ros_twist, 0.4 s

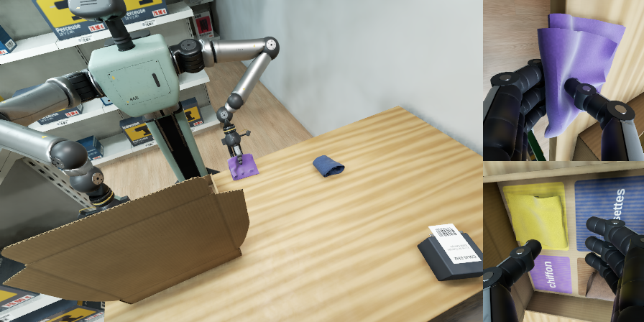R 618 -180 155, 21 0 -98, -98 0 -21, 49, tips 0 -34 145, 23 33 147, 0 32 147, -23 33 147. L 380 293 17, 57 0 -82, 82 -1 57, 2, tips 0 10 143, 23 -9 146, 0 -10 146, -23 -8 146. Base. Camera 1071 142 805, -65 15 -74, 35 93 -12

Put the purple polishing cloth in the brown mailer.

right_twist: {linear: {x: 0.000, y: 0.000, z: 0.000}, angular: {x: 0.00, y: 0.00, z: 0.00}}
right_gripper: {position: 0.050}
right_thumb: {thumb_x: 0.000, thumb_y: 0.000, thumb_z: 0.000}
right_index: {index_x: 0.000, index_y: 0.000, index_z: 0.000}
right_middle: {middle_x: 0.000, middle_y: 0.000, middle_z: 0.000}
right_ring: {ring_x: 0.000, ring_y: 0.000, ring_z: 0.000}
left_twist: {linear: {x: 0.010, y: -0.003, z: 0.051}, angular: {x: -0.01, y: 0.30, z: 0.00}}
left_gripper: {position: 0.000}
left_thumb: {thumb_x: 0.000, thumb_y: 0.000, thumb_z: 0.000}
left_index: {index_x: 0.000, index_y: 0.000, index_z: 0.000}
left_middle: {middle_x: 0.000, middle_y: 0.000, middle_z: 0.000}
left_ring: {ring_x: 0.000, ring_y: 0.000, ring_z: 0.000}
cmd_vel: {linear: {x: 0.000, y: 0.000}, angular: {z: 0.000}}
